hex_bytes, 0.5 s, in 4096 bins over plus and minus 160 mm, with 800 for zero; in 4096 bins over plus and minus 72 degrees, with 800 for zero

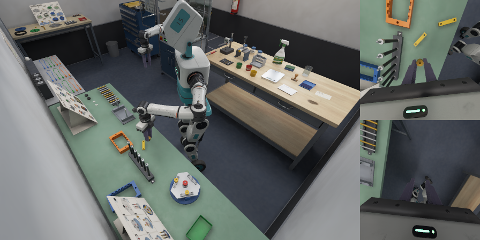R -284 824 1495, 0 100 0, 63 0 77, 37. L -203 940 773, -1 100 0, 48 1 88, 24. Base. Camera 1935, 0 71 70, 100 0 0

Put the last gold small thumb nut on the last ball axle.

800800800800800800B65800800800800800800FFF22075096C
